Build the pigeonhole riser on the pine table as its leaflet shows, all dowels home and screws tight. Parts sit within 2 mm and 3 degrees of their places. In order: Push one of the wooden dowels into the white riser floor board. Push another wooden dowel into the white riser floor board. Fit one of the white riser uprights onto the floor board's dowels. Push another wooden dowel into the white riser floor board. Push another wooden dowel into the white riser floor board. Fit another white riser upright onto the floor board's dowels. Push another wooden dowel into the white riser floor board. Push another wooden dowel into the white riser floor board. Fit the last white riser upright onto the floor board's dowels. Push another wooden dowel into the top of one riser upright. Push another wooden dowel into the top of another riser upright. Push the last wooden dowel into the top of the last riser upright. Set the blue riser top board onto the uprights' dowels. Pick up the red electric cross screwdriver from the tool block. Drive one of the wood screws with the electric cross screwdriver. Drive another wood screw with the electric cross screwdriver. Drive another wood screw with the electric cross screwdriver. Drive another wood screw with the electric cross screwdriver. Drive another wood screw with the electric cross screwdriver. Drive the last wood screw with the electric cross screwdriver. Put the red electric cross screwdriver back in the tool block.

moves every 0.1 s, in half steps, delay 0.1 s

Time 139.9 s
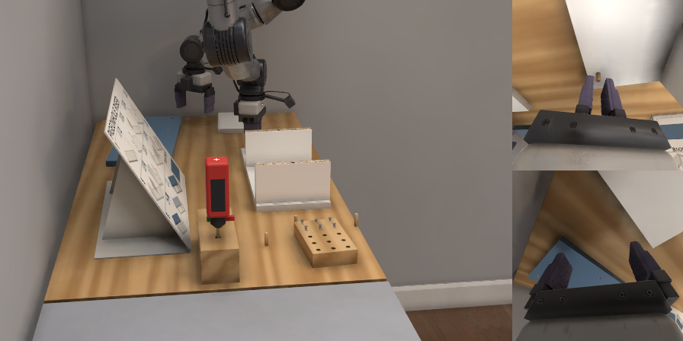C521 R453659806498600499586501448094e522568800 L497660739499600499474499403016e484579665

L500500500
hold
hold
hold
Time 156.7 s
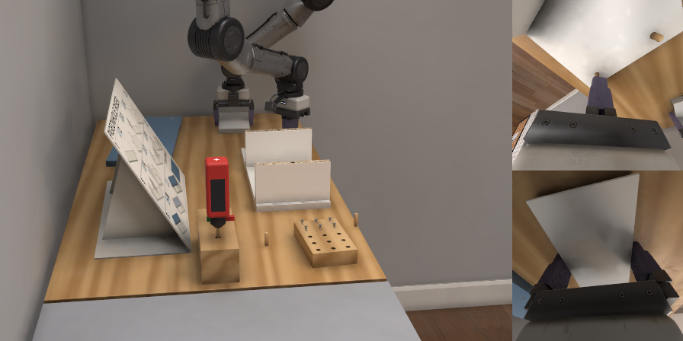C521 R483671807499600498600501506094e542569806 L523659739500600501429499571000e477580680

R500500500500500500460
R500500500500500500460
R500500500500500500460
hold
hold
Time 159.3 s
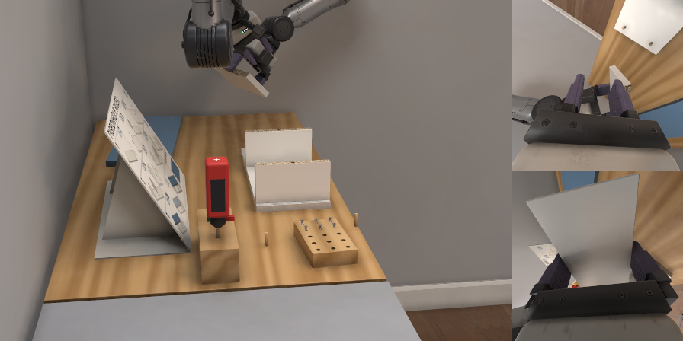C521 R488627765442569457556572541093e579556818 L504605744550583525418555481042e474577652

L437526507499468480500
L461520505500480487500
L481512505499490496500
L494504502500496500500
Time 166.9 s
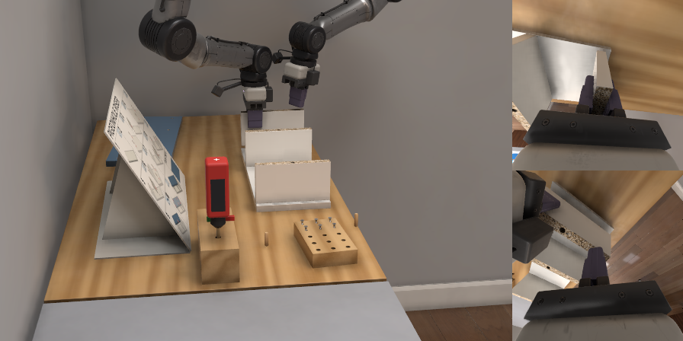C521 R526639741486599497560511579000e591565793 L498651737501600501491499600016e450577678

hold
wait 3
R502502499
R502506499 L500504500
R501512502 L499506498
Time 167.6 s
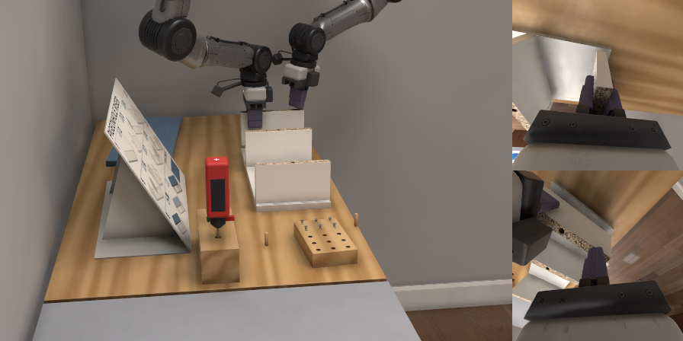C521 R526639741486599497560511579000e591565792 L498651737501600501491499600016e450577678

R501518502e491504505 L499512498
R501522502 L499520498
R500528503 L498526497
R501530504 L496530495
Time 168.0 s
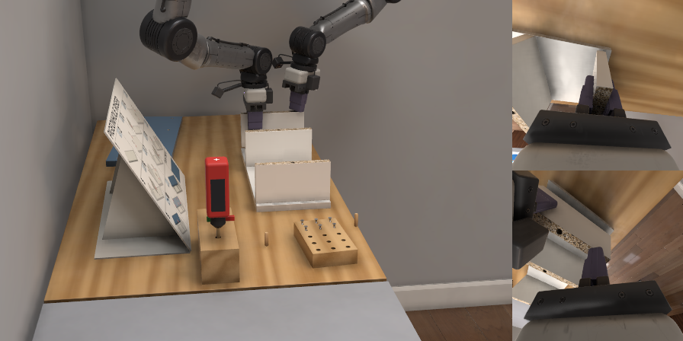C521 R527642741486599497560512579000e589565793 L498652737501600501491499600016e450577678

R501532504 L495532494
R502534506 L495534494
R503532508 L495534491
R503532508 L495532491
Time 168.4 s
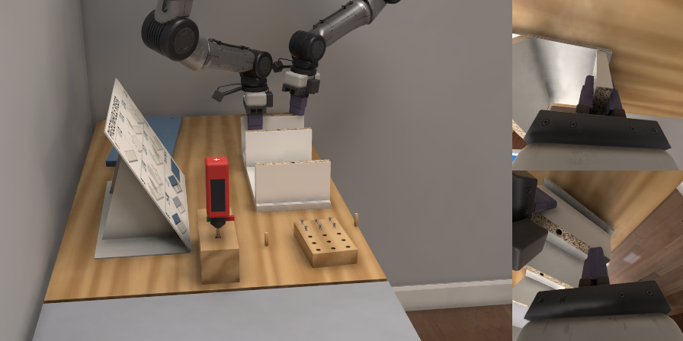C521 R527644741486599496560512579000e589566792 L498655737500600501491499600016e451577678

L493532491
hold
L493530491
R504520505 L497520492
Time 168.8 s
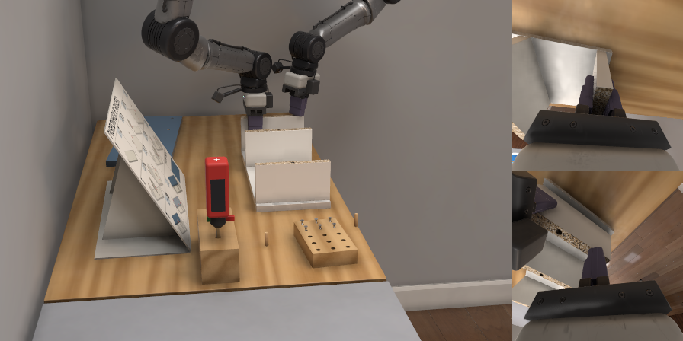C521 R527645741486599495560513579000e589566792 L498655737501600501491499600016e451577678

R502512503 L498512494
R501510504 L498510494
hold
hold
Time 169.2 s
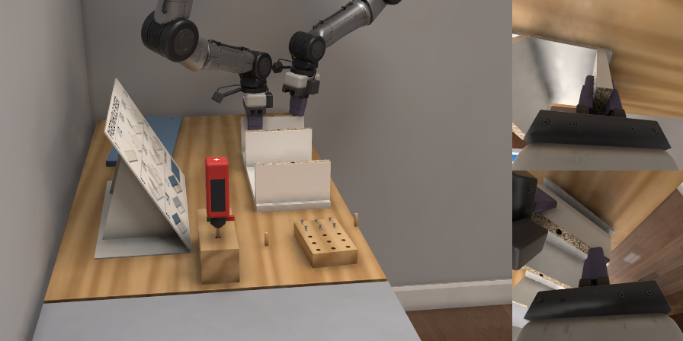C521 R527645741486599496560512579000e589566792 L498655737501600501491499600016e451578678

R501504504 L499508496
R501496504
R501482504 L499508498
R500468503 L500506500500500500518
R499468498
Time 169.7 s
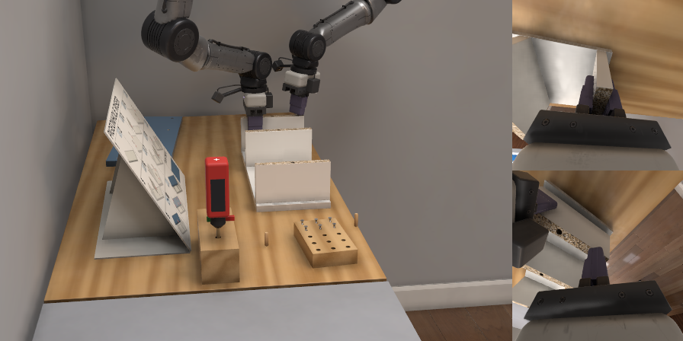C521 R527643742486599497560511579000e590566792 L498655737501600501491499600016e451577678

R499480498
R500492500
R500498500
hold
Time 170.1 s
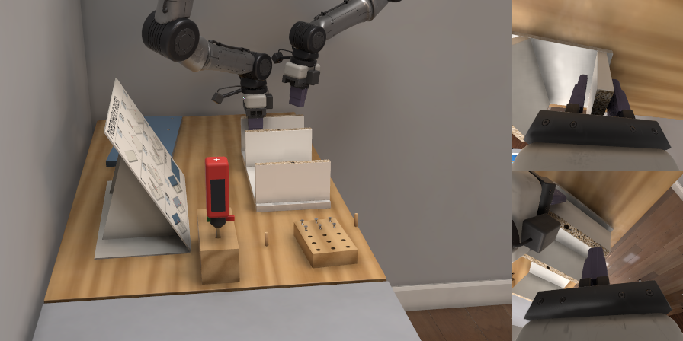C521 R527638742486599497560511579000e591565793 L498656737501600501491499600033e452577678

hold
R501500512499500498540 L500488500
R504498530499500496540e497490528 L498474501
R508498562502498493540e498478550 L497452502
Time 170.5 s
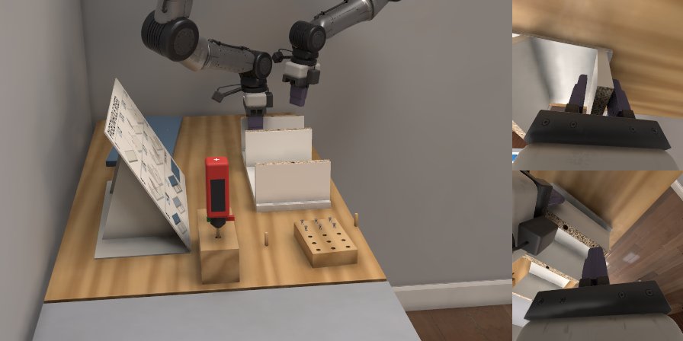C521 R527638743486599496560511579000e591564794 L498654737501600501492499600034e451577678

R511496588503498490540 L497436500500500500496
R516494607501500489540 L497424477500498500500
R517492612501500489540 L496420452500494500500
R517494612501500489539 L490426423500492500506
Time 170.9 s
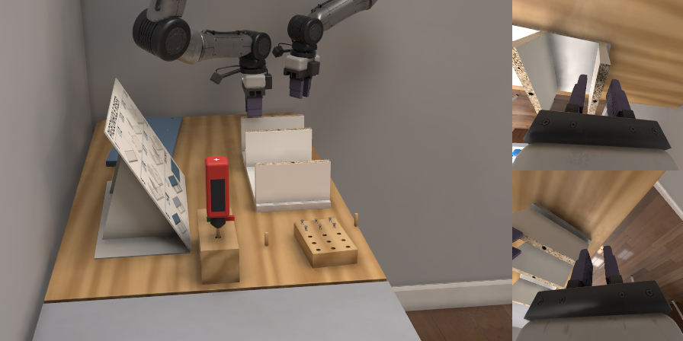C521 R530637762493600498560506579026e592558805 L497640734501600502490498600034e447576675

R517494602501500489500 L488438405498492501500
R512496577501500492500e499464547 L487458390498492501500
R507498548 L488474382499492498500
R502500522 L486490376499492498500
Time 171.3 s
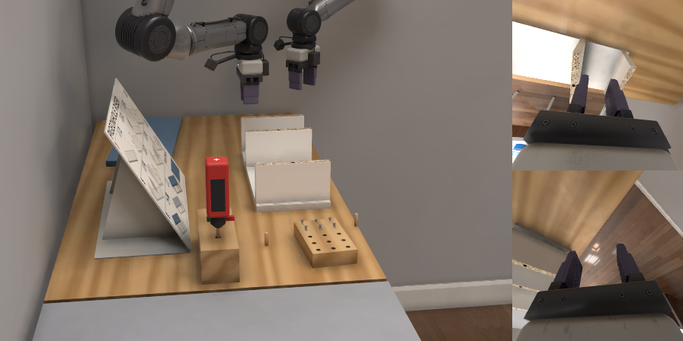C521 R533635781500600498561501580060e593548818 L495628714501600502485498599030e440573658

L485502374498490501500
L484504373498490501500
L484502373500492500500
L482498377500492500500
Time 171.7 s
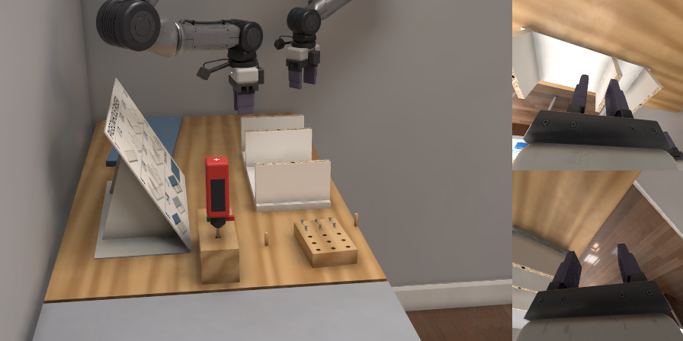C521 R533635783500600498561501580060e593547819 L491628688501600501478499598030e435564636

L483498381500492500500
L484500383500490500500
L483502381500490500500
L484506380500492500500
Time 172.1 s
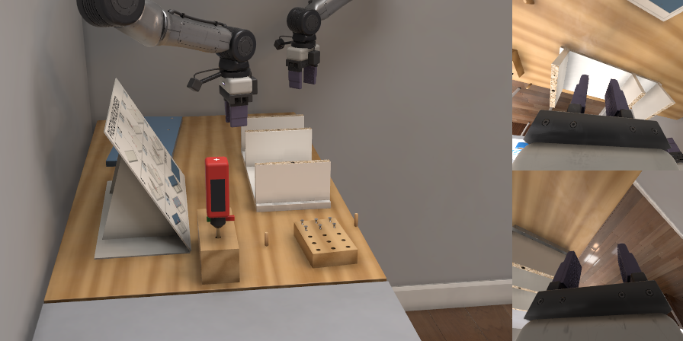C521 R533635783500600498561501580060e593547819 L487627663501600501472499596030e431549618

L487514383500492500500
L488532395500492500500
L488552407500492500500
L490576423500490500500e513508500
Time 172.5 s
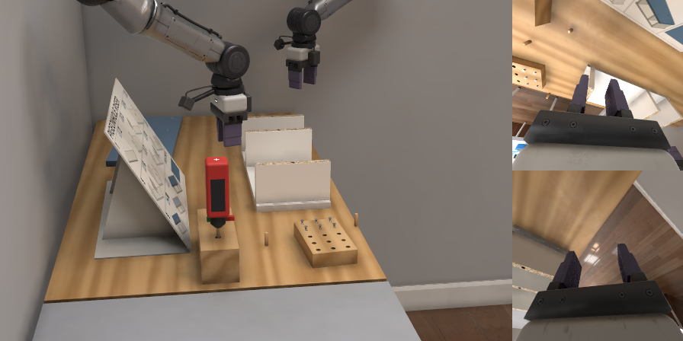C521 R533635782500600498561501580060e593547819 L484632640501600502466499594030e429536607

L494594434498490501500
L495600445498492501500
L494594451500492500500
L495570461
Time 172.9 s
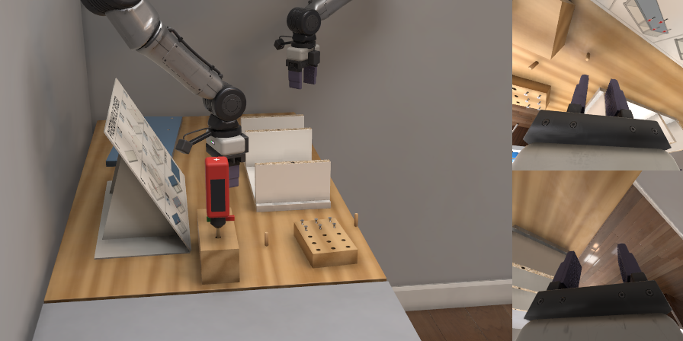C521 R533635783500600498561501580060e593547819 L483651626500600502460499592030e433541608

L496544475499496498500
L499520488
hold
hold
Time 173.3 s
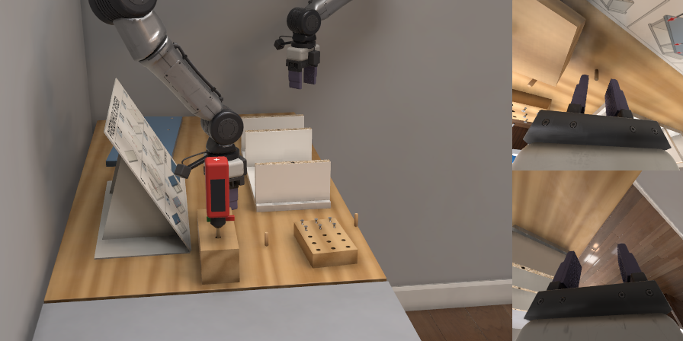C521 R533635782500600498561501580060e593547819 L482660622501600501457499590030e438545610

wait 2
L500508500
L500516500
L502528499
L503534498
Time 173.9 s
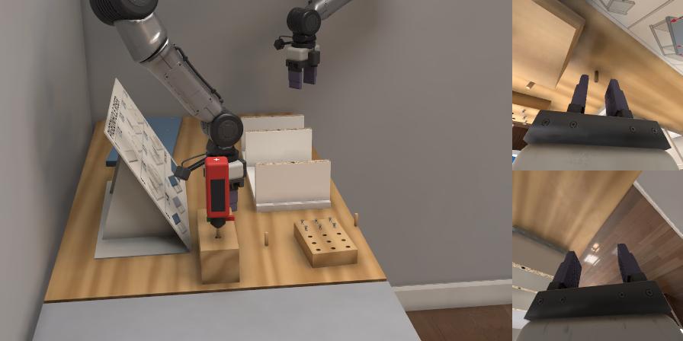C521 R533635782500600498561501580060e593547819 L482661622501600501458499591030e439546610

L503530498
L502522499
hold
hold
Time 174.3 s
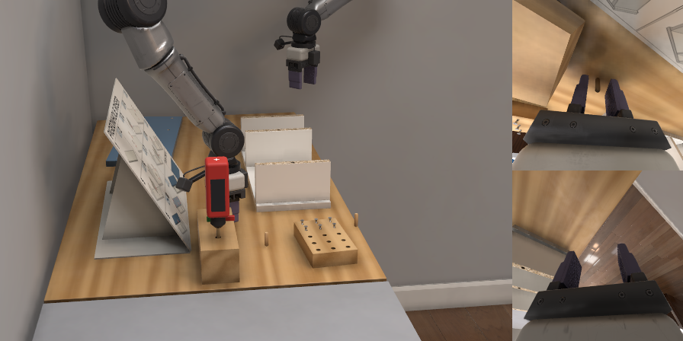C521 R533635782500600498561501580060e593547819 L482667621501600501458499591030e442550612

hold
L500500500501500502470
hold
hold
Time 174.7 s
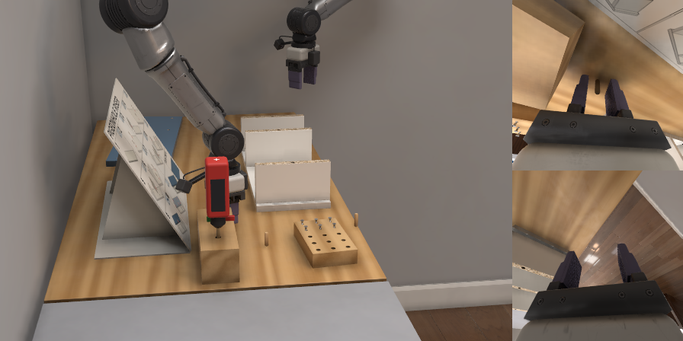C521 R533635782500600498561501580060e593547819 L482668621500600502458499591030e442550612

hold
hold
hold
hold
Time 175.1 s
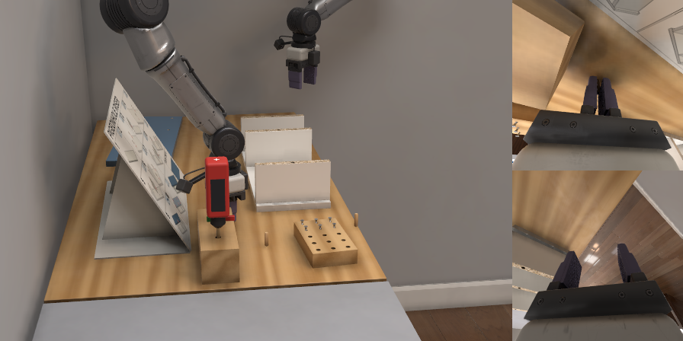C521 R533635782500600498561501580060e593547819 L482668621500600502458498591007e443550612

hold
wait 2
L501482502
L502460503
L509428508e467462480
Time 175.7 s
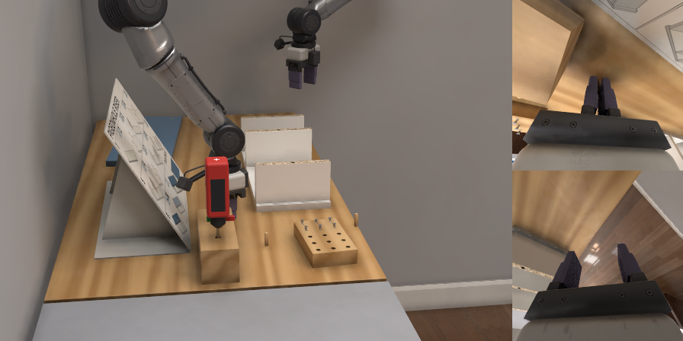C521 R533635783500600498561501580060e593547819 L482665622500600502457499590006e442550612

L520404515
L529394520
L538400526
L554424539500500500500
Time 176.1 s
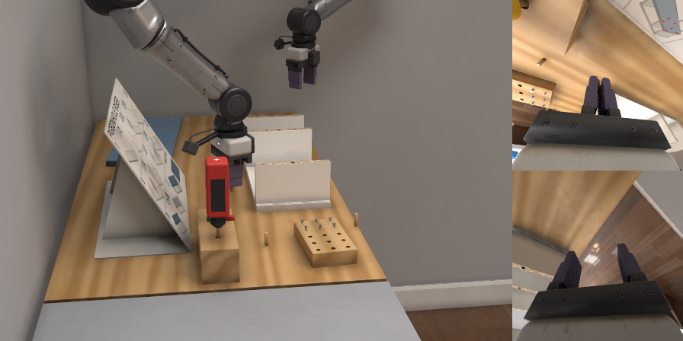C521 R533635782500600498561501580060e593547819 L487646625500600501458499591006e435540607

L569450552
L588474566
L597490571e560564527
L598498573
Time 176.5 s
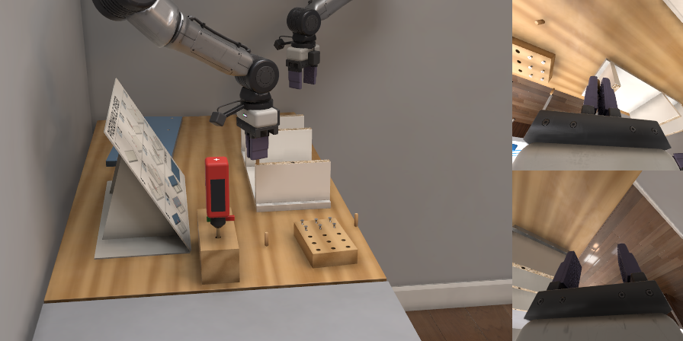C521 R533635782500600498561501580060e593547819 L502636636500600501457499590006e440542606

L591500566
L568500548
L543500532
L518500516
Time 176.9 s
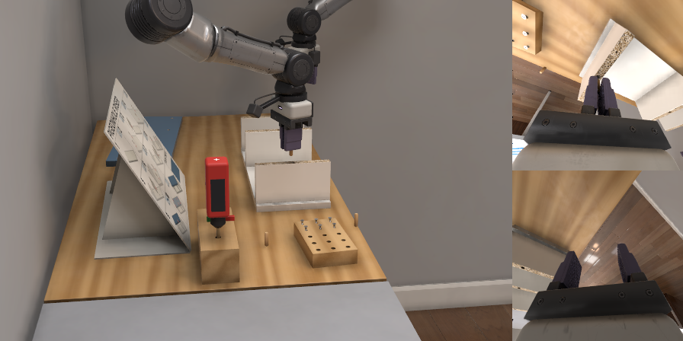C521 R533635783500600498561501580060e593547819 L519636648500600501458499591006e454554612

hold
hold
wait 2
L496510495
L491520492
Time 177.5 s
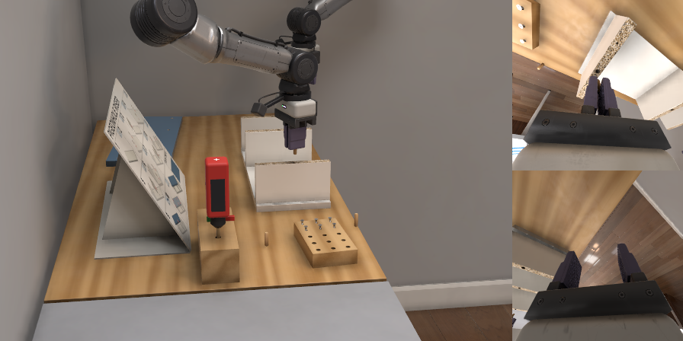C521 R533635782500600498561501580060e593547819 L521636649500600501457499590006e456556613

L492522493
L498516497
L503516500
L501516502
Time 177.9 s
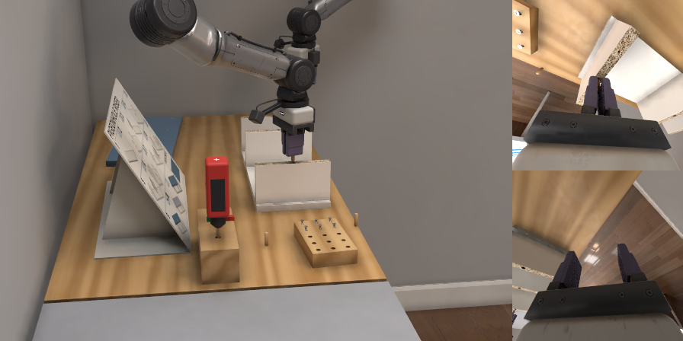C521 R533635782500600498561501580060e593547819 L519640648500600501458499591006e456556613

L498512501
hold
hold
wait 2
L498508501
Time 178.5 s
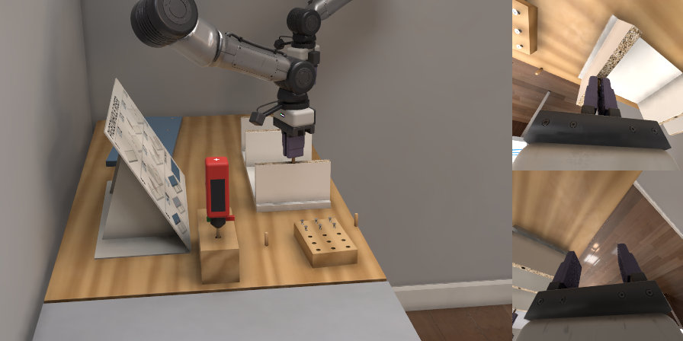C521 R533635782500600498561501580060e593547819 L520641648500600501457499591006e456556614

L498506501
hold
L500504500
hold
L499506498
L496506498
hold
L496504501
hold
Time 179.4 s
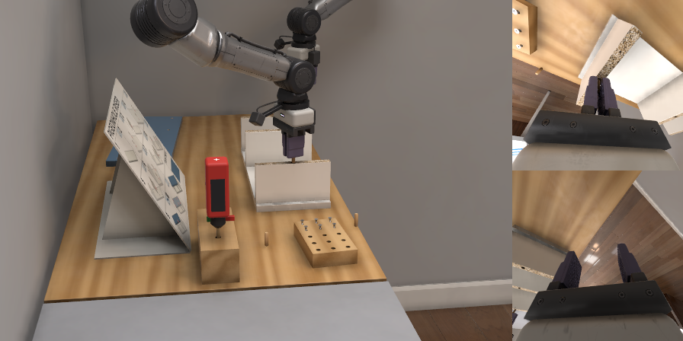C521 R533635783500600498561501580060e593547819 L520641648501600502457499590006e456556614

L497506502
L495506504
hold
L498506504
L501506504
hold
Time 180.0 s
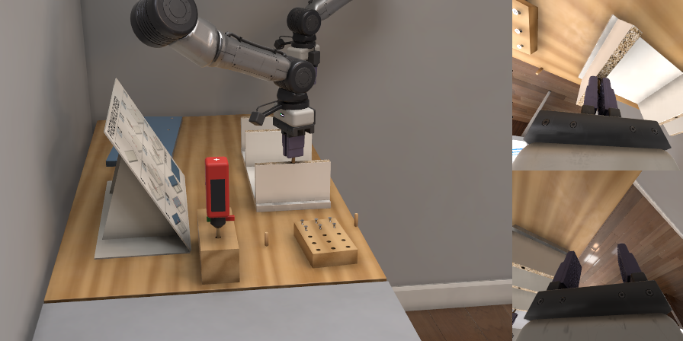C521 R533635782500600498561501580060e593547819 L520641648501600501458499591006e456556614

L500506503
L501506502
L504506502
L504504499
R501500502 L502504499
L502506496
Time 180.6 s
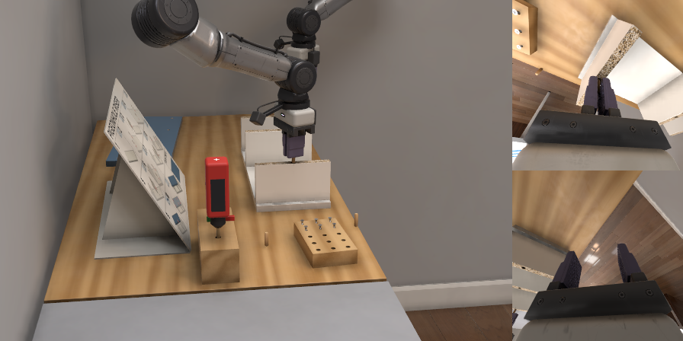C521 R533635782500600498561501580060e593547819 L520641648500600501458499591006e457557614

hold
L499504496
L498504494
L495504494
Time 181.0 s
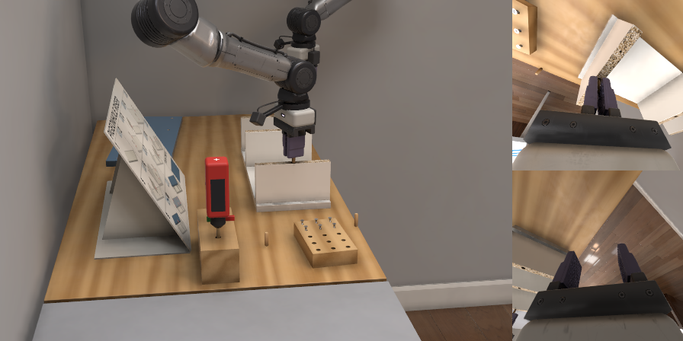C521 R533635783500600498561501580060e593547819 L520641648500600502457498590006e456556613

hold
L493506498
L492506499
L491506502
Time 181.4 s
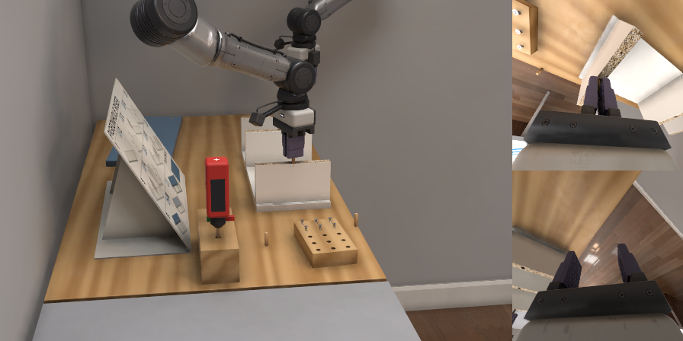C521 R533635783500600498561501580060e593547819 L520641648501600502457499590006e456556613

L491506505
L489506506
L491506507
L495506509
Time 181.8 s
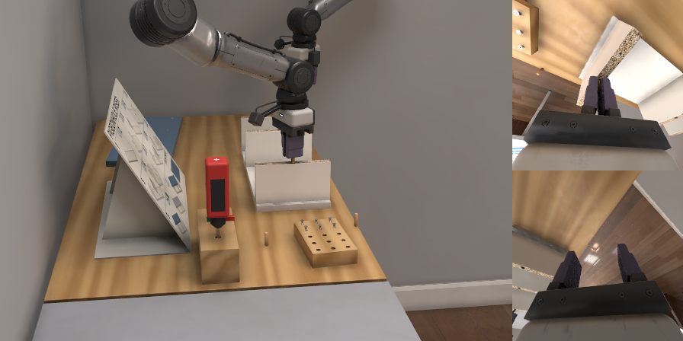C521 R533635782500600498561501580060e593547819 L519641648501600501458500591006e456556613

L496506511
L499506511
L501506512
L501504504
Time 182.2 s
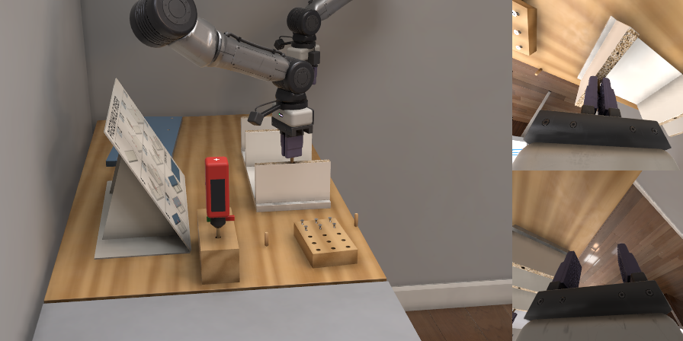C521 R533635782500600498561501580060e593547819 L519641649500600501457499590006e456557614

L498504504
L497504502
L497504502500500500500
L497508502
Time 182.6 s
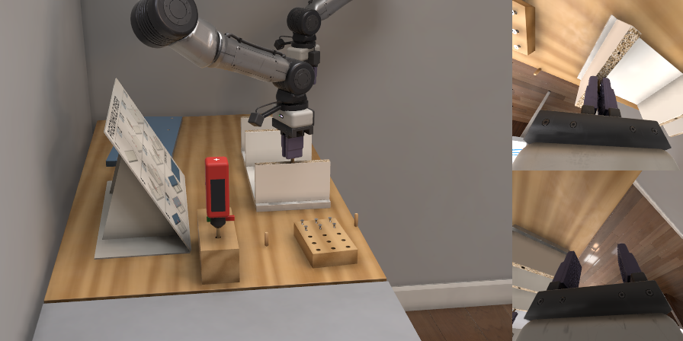C521 R533635782500600498561501580060e593547819 L519641649501600501457499590006e456557614

L498508501
L498508501500500500500
hold
L498508501
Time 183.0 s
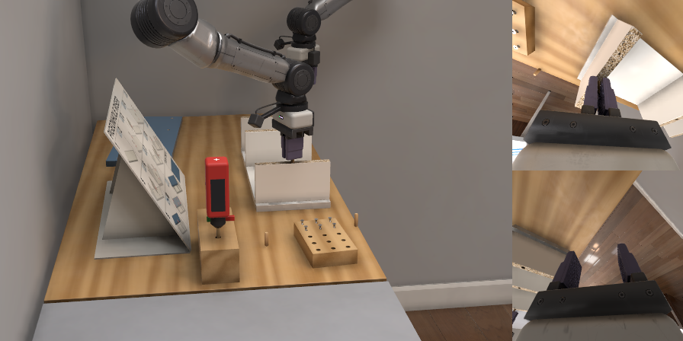C521 R533635782500600498561501580060e593547819 L519642649501600501457500590006e456557614

L498508501502500499500
L498510501
hold
L500510503
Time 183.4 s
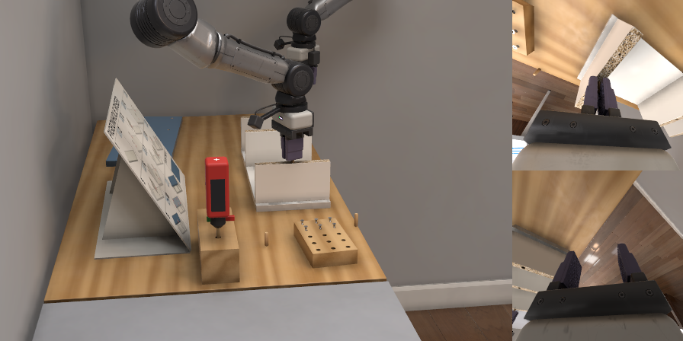C521 R533635782500600498561501580060e593547819 L519642649502600502457499590006e456557614

hold
hold
hold
L501500502
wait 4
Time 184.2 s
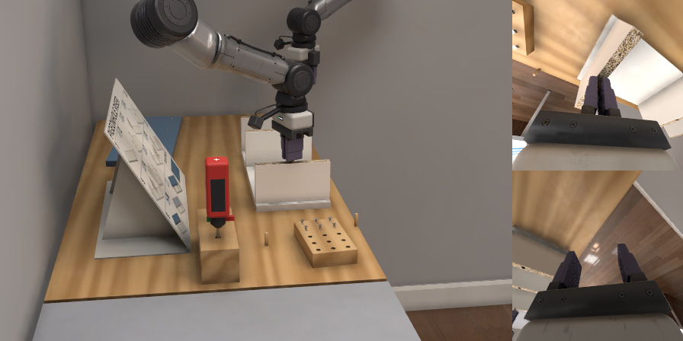C521 R533635782500600498561501580060e593547819 L519643649502600502457499590006e456557614

L501502502
L498504501
L498506501498500501500
L498510501500500503514
L498510501500500503510
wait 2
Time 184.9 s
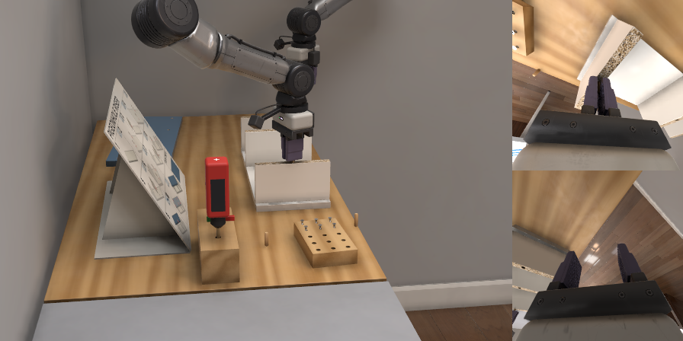C521 R533635782500600498561501580060e593547819 L519643649501600501457499590006e457557614

hold
hold
L499498498
L499494498
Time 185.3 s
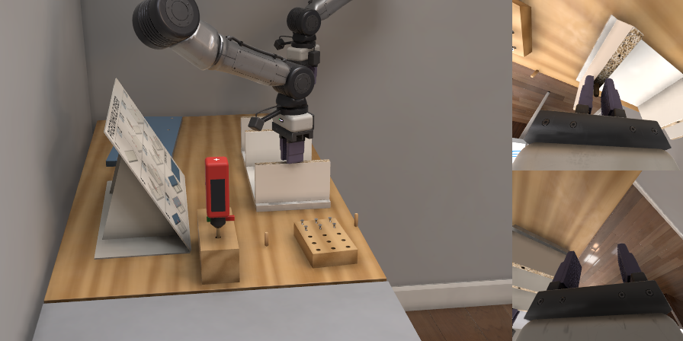C521 R533635783500600498561501580060e593547819 L519644649500600501457499590016e457558615

L499488498
L502476499
L504466499
L504476499
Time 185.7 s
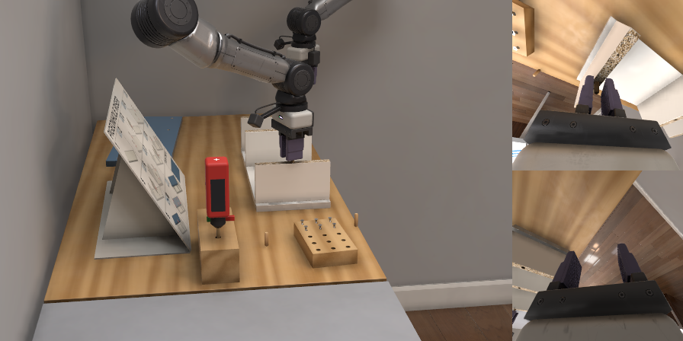C521 R533635783500600498561501580060e593547819 L519641649500600501457499590016e456556614

L502490499
hold
L500500500500500500484
hold
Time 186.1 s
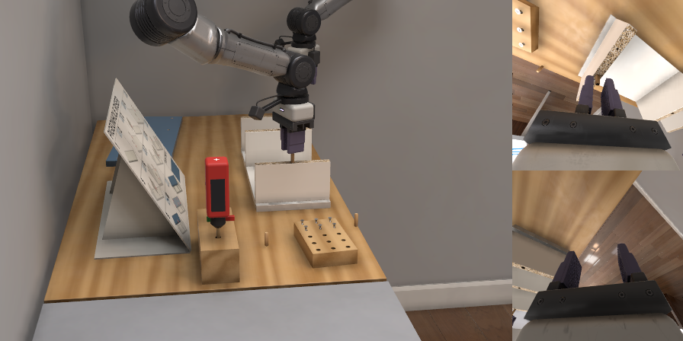C521 R533635783500600498561501580060e593547819 L519638649500600501457499590016e456555613

hold
hold
hold
hold
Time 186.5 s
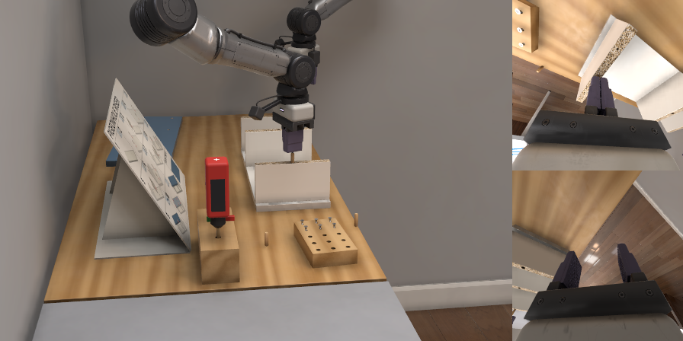C521 R533635783500600498561501580060e593547819 L519638649500600501457499590000e456555613

hold
L498506501
L498512501
L498516501
L497520500
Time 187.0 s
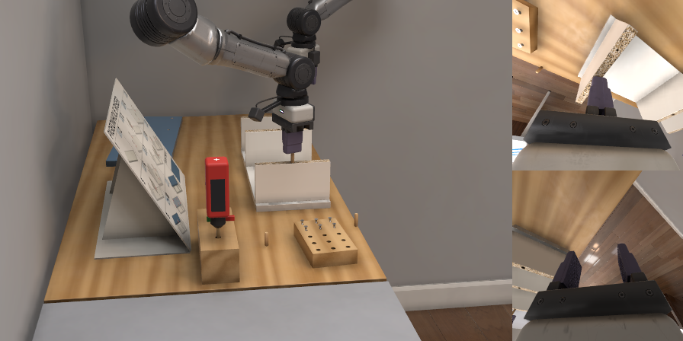C521 R533635783500600498561501580060e593547819 L519639649500600501457499590000e456556613

L497528500
L494532499
L493534501
L493538501
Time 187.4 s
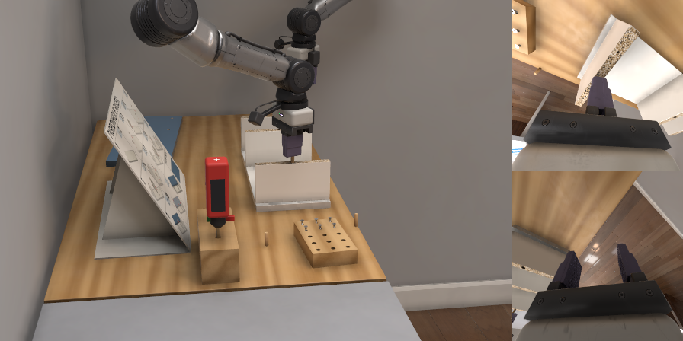C521 R533635782500600498561501580060e593547819 L519641649501600501457499590000e456556614

L492538499
L492536499
hold
L492530499
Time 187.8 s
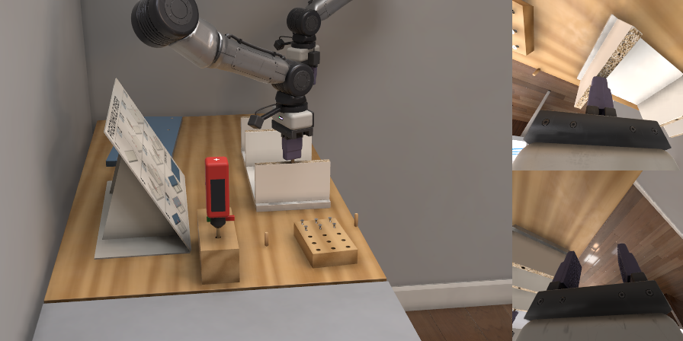C521 R533635782500600498561501580060e593547819 L519642649501600502457499590000e457557614

L494520499
L497508500
L497506500
hold
hold
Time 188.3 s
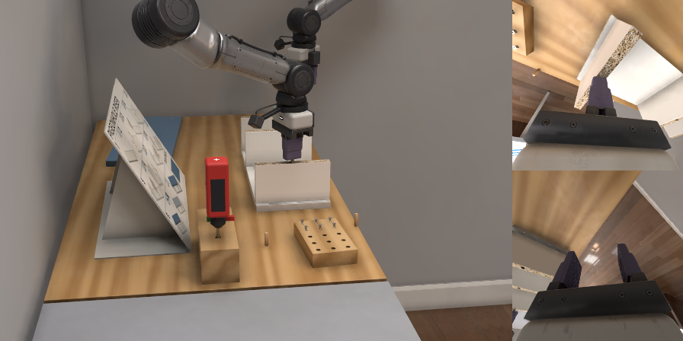C521 R533635783500600498561501580060e593547819 L519642649501600501457499590000e457557614

hold
L500498500
L506492495500500500530
L528494480
L550506460e532504498
